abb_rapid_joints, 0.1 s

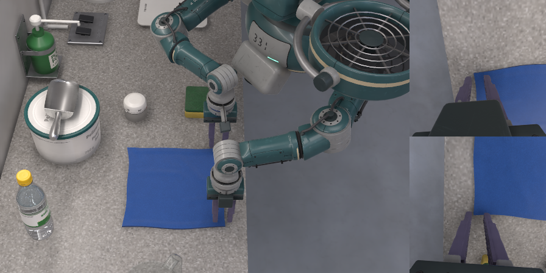R joints 70 13 -84 104 -109 95 41, 276 -9 33, 0 0 -100, 73 -68 0, 22. L joints 85 26 -98 64 -90 78 -94, 430 163 34, 0 0 -100, 73 -68 0, 22. Torso joints 620. Camera 1048 695 1278, -46 -45 -76, -72 69 3
T_ROB_R: MoveAbsJ [69.7,13.3,-84.4,103.6,-109.2,95.2,41.3], vmax, fine, tool0;
T_ROB_R: g_MoveTo 21.6;
T_ROB_L: MoveAbsJ [84.8,25.6,-98.3,64.4,-89.6,78.5,-93.9], vmax, fine, tool0;
T_ROB_L: g_MoveTo 22.5;
Set_torso [619.8];

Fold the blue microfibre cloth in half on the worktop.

T_ROB_R: MoveAbsJ [67.7,12.9,-86.3,101.3,-111.9,92.6,40.0], vmax, fine, tool0;
T_ROB_L: MoveAbsJ [82.4,25.0,-98.9,63.5,-90.8,76.0,-93.9], vmax, fine, tool0;
